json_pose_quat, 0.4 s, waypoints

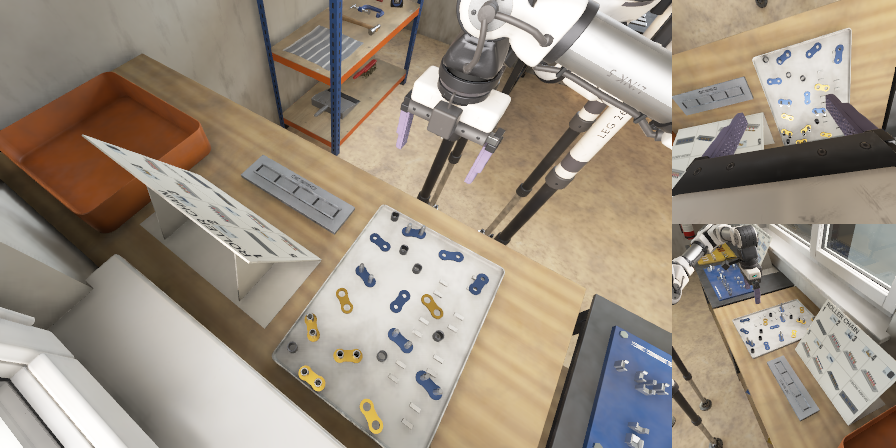R 558 -94 1105, 0 0 -100, 1 100 0, 110. Base. Camera 928 -23 1473, -42 -30 -86, -58 81 0
{"arm": {"position": [0.558, -0.094, 1.105], "rotation": [0.000, -0.007, -1.000, -0.001], "gripper": 0.110}, "base": [0.000, 0.000, 0.000]}

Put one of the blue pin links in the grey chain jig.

{"arm": {"position": [0.652, -0.014, 1.014], "rotation": [-0.001, -0.047, -0.999, -0.004], "gripper": 0.054}}
